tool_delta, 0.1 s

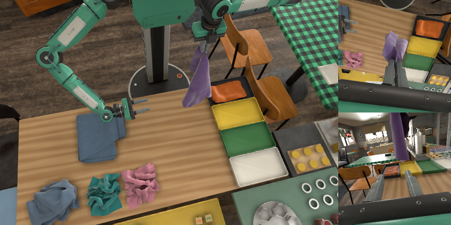R -82 1086 531, 97 -5 26, 26 -3 -97, 44. L 158 705 590, 0 100 -1, 97 0 24, 3. Base. Camera 1293, 3 91 41, 100 -3 0

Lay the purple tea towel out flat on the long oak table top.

R497495501498504503500 L509502492500501500501 B500500500
